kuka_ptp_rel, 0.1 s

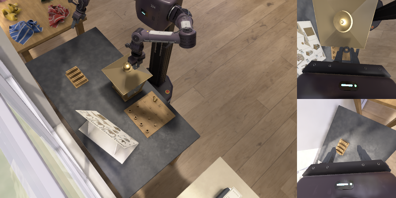R joints 137 88 -129 123 -82 -19 11, 452 -422 395, 42 -22 -88, -86 -40 -31, 69. L joints 120 37 -117 117 -72 17 66, 425 143 371, 1 1 -100, -98 19 -1, 22. Torso joints 943. Base. Camera 1183 762 1725, -40 -26 -88, -64 77 7

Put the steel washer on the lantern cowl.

R: PTP_REL {A1 0.06, A2 -0.14, A3 0.06, A4 -0.05, A5 -0.09, A6 0.13, A7 0.08}
L: PTP_REL {A1 -0.07, A2 -3.66, A3 1.25, A4 -1.77, A5 0.35, A6 1.33, A7 2.24}
L: GRIP(1.4)
SET_torso({t1 -0.9})
